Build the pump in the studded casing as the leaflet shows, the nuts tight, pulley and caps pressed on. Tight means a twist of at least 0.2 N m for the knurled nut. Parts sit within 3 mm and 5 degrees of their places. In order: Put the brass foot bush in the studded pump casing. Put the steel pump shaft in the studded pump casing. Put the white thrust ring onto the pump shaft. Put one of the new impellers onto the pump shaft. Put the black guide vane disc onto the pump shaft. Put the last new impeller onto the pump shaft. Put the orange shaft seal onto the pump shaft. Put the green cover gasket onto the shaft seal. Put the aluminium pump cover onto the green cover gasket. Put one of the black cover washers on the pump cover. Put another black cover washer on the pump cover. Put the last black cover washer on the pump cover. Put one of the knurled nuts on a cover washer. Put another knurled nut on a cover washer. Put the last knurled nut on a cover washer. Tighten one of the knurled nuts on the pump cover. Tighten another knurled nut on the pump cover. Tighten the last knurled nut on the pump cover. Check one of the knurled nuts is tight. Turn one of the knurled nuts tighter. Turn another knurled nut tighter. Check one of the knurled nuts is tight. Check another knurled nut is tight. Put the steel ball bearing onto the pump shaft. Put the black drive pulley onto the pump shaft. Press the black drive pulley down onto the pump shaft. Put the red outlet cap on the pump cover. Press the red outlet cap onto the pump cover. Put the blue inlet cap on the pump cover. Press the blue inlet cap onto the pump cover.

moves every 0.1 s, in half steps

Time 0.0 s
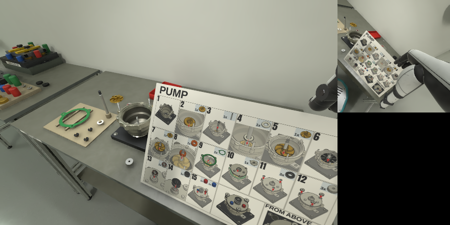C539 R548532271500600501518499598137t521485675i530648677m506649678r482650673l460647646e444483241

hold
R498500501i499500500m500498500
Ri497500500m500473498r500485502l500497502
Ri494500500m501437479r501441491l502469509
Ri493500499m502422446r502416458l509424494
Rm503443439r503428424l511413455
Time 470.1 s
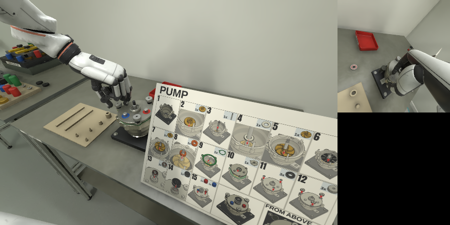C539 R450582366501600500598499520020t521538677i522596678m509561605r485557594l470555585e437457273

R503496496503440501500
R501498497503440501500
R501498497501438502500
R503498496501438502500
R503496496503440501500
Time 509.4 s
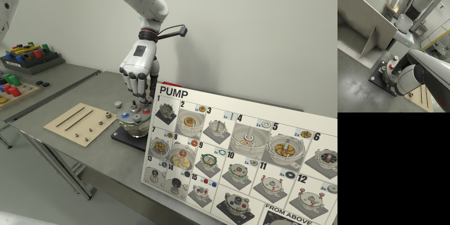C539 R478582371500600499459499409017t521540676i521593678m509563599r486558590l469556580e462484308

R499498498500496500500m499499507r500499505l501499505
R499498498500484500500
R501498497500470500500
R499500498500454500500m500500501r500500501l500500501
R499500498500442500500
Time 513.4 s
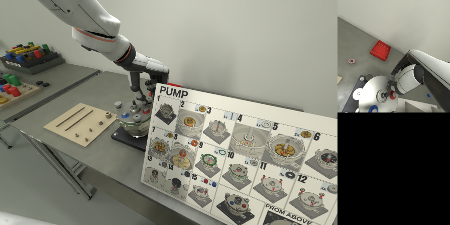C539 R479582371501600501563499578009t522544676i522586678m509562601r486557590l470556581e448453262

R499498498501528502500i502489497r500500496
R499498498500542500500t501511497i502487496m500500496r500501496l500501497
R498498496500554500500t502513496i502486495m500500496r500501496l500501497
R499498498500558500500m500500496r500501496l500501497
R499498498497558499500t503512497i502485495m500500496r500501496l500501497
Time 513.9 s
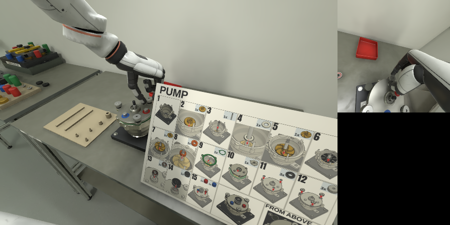C539 R479582370500600502591499541008t520544676i522586678m509562594r486558583l470558575e447455269

R499498498497558499500m500500496r500501496l500501497
R499498498499558498500
R499498498500558500500t504513497i502486496m500501497r499502498l500501498
R499498498498558501500
R499498498498556501500
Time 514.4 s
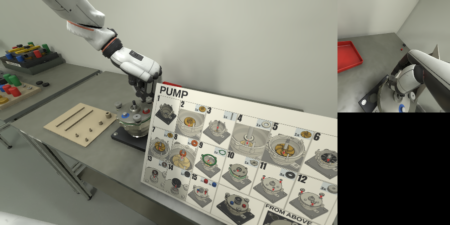C539 R479581370501600501599499486005t521547676i523583677m509563589r485560580l469559572e445460282

R498498501498558501500
R497502499498558501500t501512497i502488496m500501499r500501499
R497500499498558501500
R499500498498558501500
R499500498499558503500
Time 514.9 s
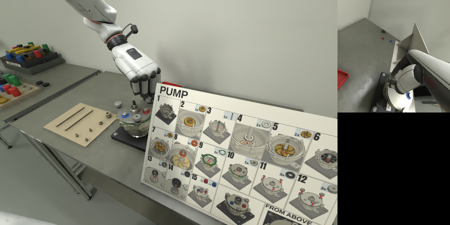C539 R479581370502600500577499436005t521548676i523583677m509564589r485561579l470559572e446468295

R499500498499558503500
R499500498499558503500
R500500500499558503500
R500504500501558502500
R500502500500558500500t502512497i502486496
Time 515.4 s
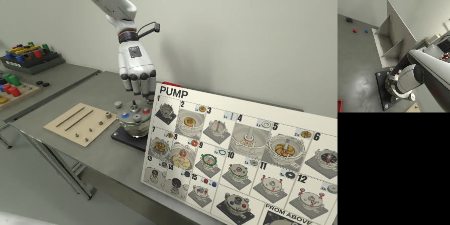C539 R478581370502600499531499405005t521549675i523584677m509564589r486561579l470559572e451477305

R500502500501556502500
R500502500501558502500
R499502498501558502500t502510497
R499502498502558504500
R502502499502554504500
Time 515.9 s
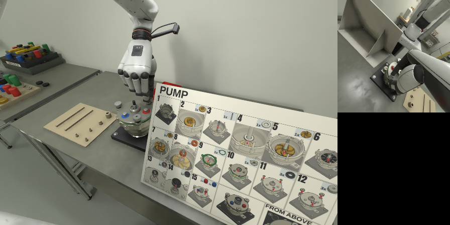C539 R478581371501600499476499403004t521549676i523584678m509564589r486561579l470559572e459483309

R502502499501542502500
R500502500501530502500
hold
hold
Rt501510497i501487496
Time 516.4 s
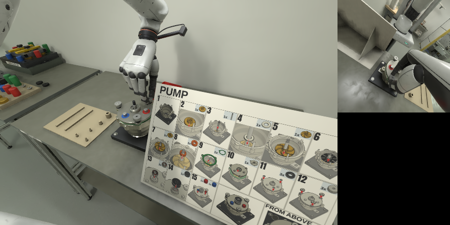C539 R478581371500600498459498409004t521549676i523584678m509564589r486561579l470559572e462484309

Rt501504499i501494498
Rt500499500i501500500
Ri501501500
Rt500498500i500501500
Rt500498500i499502500
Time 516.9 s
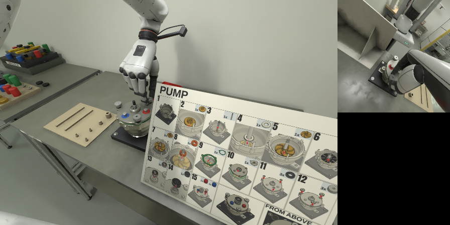C539 R478581371500600498459498409008t521547676i523587678m509564589r486561579l470559572e462484309

Rt500496500i499503500
Rt500495500i499506499m500498507r500498506l500498505
Rt500495501i499505500m500497510r500496506l501496505
Rm500498512r500498507l500499508
Rt500498501m500500509r500499508l500499507
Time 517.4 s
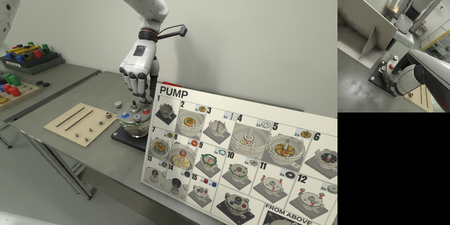C539 R478581371500600499459499409016t521540677i522593678m509561600r486558586l470557579e462484309

R501500497500492500500m500500506r500499508l500499506
R499502498500478500500m500500504l500499504
R499502498500460500500r500499503
R501502497502446499500
R501500497502440499500
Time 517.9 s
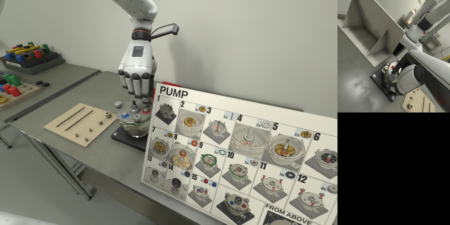C539 R478582371499600499492499400016t521540677i522593678m510561605r486557594l469556584e459483309

R501500497501436497500
R499500498499436498500
R502500499499438498500
R502500499501438497500
R501500497501438497500
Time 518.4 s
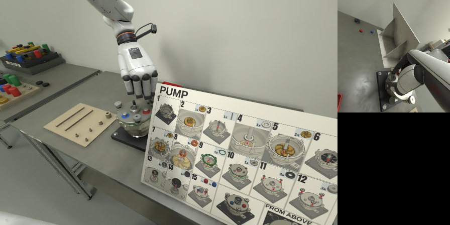C539 R478582370501600499550499414016t521540677i522593678m509562605r486557594l469556584e451476304

R499498498500438500500
R500498500500438500500
R499498498502438499500
R500498496502438499500
R500498496502438499500
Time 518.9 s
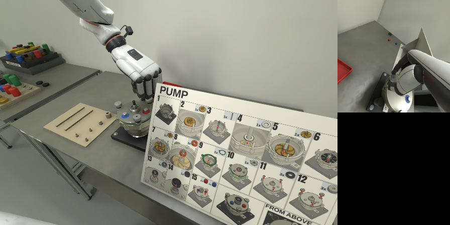C539 R478582370500600500591500458016t522540677i522593678m510562605r486557594l469556584e446466292

R501498497501440497500
R500500496501440497500
R500500496500438500500
R500500496500438500500
R502500495502438499500
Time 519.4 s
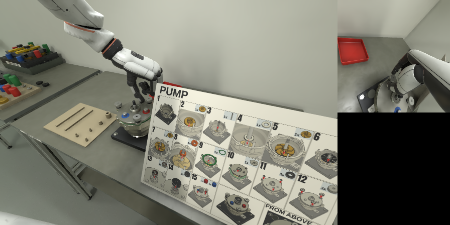C539 R479582371501600500598499517016t522540677i522593678m510562605r486557594l469556584e445458278

R502500495503440501500
R502500495503440501500
R503500496502438499500
R503500496502440499500
R503500496503448501500
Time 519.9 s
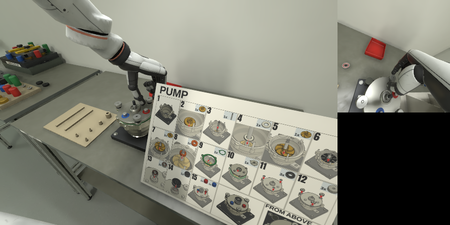C539 R479582371501600500572500569016t522540677i522593678m510562605r486557594l469556584e448454265

R504498495503462501500
R504498495503478501500
hold
R502500499
Rt500502500i499498500
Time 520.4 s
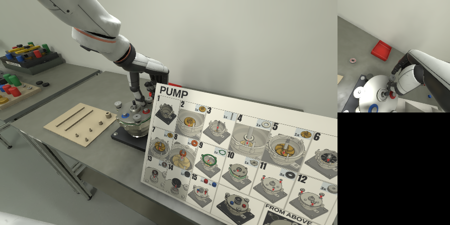C539 R479582370500600501562499579016t521540677i522593678m510562605r486557594l469556584e448453262

Rt500506500i500494500
hold
Rt500506500i500493500
Rt500506500i500493500
Rt500502499i500497499
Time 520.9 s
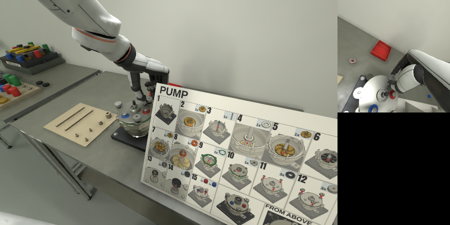C539 R479582370500600501562499578006t521547677i522586679m509562605r486557594l469556584e449453262

Rt500507498i501492498m500500498r500501498l501500499
Rt501512497i502487496m500499495r500500496l501501496
Rt501514497i502485496r500500496
R501498497500508500500i502487496m500500495r500500496l501501496
R501500497500520500500t502513496m500500495r500500496l501501497
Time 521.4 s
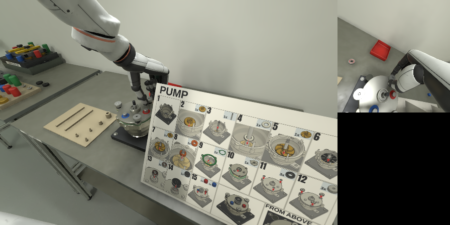C539 R479582370500600501565499576003t520548677i522583678m509561599r486557589l471557580e448453262

R501500497500536500500r500501496l500501497
R499500498500550500500m500500496r500501496l500500497
R500500500499556498500t502513496i502486496m500500496r500501496l500500497
R500500500497558499500m500500496r500501496l500501497
R497500499497558499500i502487496m500500496r500501496l500501497
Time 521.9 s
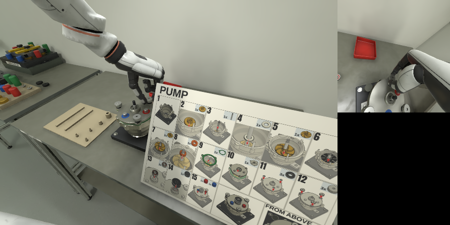C539 R479582370500600501593499536003t520548676i522583678m509561593r486559582l470558575e446455270

R497500499500558500500
R499500498500558500500m500501497r500502498l499501498
R499500498497558499500
R500498500497558499500m500502498
R500500500498558501500
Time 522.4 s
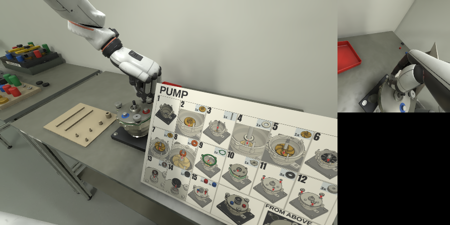C539 R479581370501600501598499481004t519548676i522583678m510563589r486561580l469559573e445461283

R500500500500558500500
R498500501498558501500
R500500500498558501500
R500500500498558501500
R500500500501558502500
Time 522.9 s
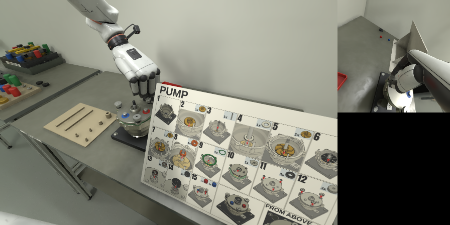C539 R478581370502600500573499432004t520549676i522584678m509564589r486561580l469559573e447469296

R500500500501558502500
R500500500499558503500
R499500498498558501500
R499502498500558500500
R500502500501558502500
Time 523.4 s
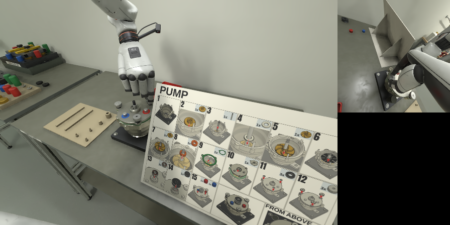C539 R478582370502600499526498403004t520549676i522584678m509564589r486561580l469559572e452478305

R502502499502558504500
R502500499502558504500
R502500499501558502500
R502502499501556502500
R502500499503548501500
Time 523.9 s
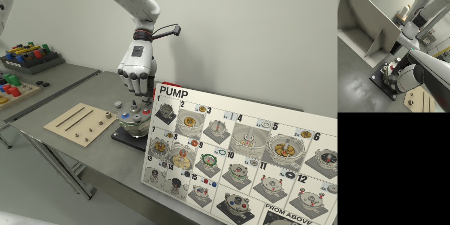C539 R478582371501600497472498404004t520549676i522584678m509564589r486561580l469559573e460484309

R501500497504536503500
R501500497504522503500
hold
hold
hold
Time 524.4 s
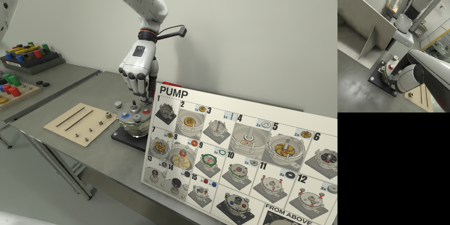C539 R477582371500600499459499409004t520549676i522584678m509564589r486561580l469559572e462484308

hold
Rr499501499
hold
Rt503512497i502488496m500500501r499500500
Rt501505499i501495499r500499501
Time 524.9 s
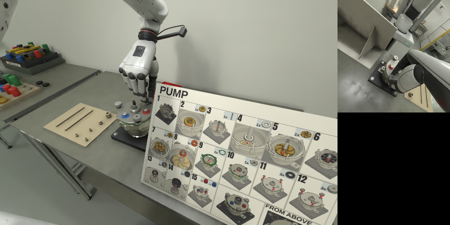C539 R477582371500600499459499409004t520548676i522583678m510564589r485561579l469559573e462484308

Rt500499500i500501500r501499501l500500501
Rt500499500i499502500m500499501r501499502l500499501
Rt500498500i499502500
Rt501498500i499502500m500499501l501499501
Rt501495500i499505500m500499503r500499502l501499502
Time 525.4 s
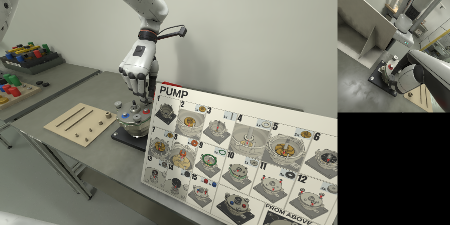C539 R477582371500600499459499409010t519545677i522588679m510563591r486560581l469558574e462484308

Rt502494500i500506499m499499508r500498507l501498506
Ri500505499m499499510r500499508l501499507
Rm499500509r500499508l501499507
Rm500500506r500499506l501499505
R499500498500490500500m500500504
